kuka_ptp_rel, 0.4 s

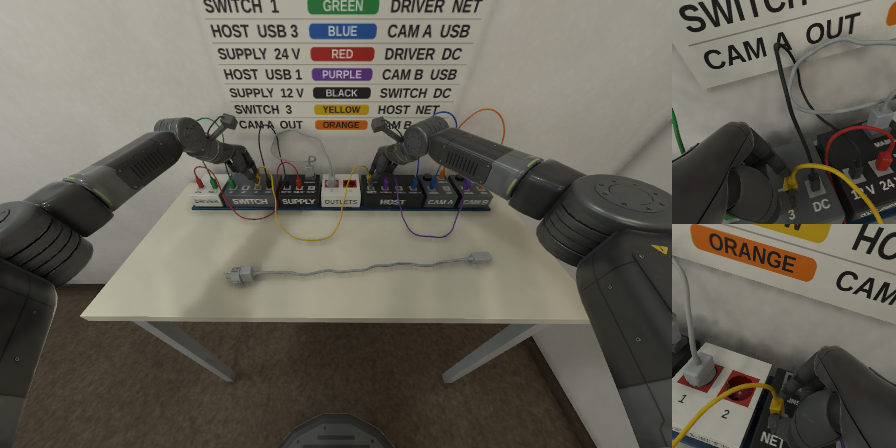R joints 103 23 -95 55 89 -46 45, 746 -104 90, 2 40 -91, 100 -6 0, 3, tips 15 33 124, 16 59 126, 7 44 66, -10 42 58, -22 41 53. L joints 98 35 -83 51 94 -52 26, 745 242 94, 2 -43 -90, -100 -8 2, 3, tips 15 -34 125, 16 -59 126, 7 -45 65, -10 -42 58, -21 -41 53. Torso joints 182. Base. Head 0 35. Camera 165 1 466, 71 0 -70, 0 -100 0

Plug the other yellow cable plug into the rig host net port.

R: PTP_REL {A1 -0.47, A2 -0.20, A3 0.12, A4 -0.47, A5 -0.07, A6 0.26, A7 -0.31}
R: GRIP(0.0)
R: SET_thumb({thumb_x 0.2, thumb_y 3.4, thumb_z -1.0})
R: SET_index({index_x 0.9, index_y -5.4, index_z -2.0})
R: SET_middle({middle_x 0.0, middle_y 1.0, middle_z -1.7})
R: SET_ring({ring_x 0.1, ring_y 1.0, ring_z -0.7})
R: SET_little({little_x -0.4, little_y 0.4, little_z -1.6})
L: PTP_REL {A1 -0.42, A2 -0.25, A3 0.13, A4 -0.50, A5 0.04, A6 0.26, A7 -0.39}
L: GRIP(0.0)
L: SET_thumb({thumb_x 0.4, thumb_y -2.7, thumb_z -1.2})
L: SET_index({index_x 0.8, index_y 3.1, index_z -0.7})
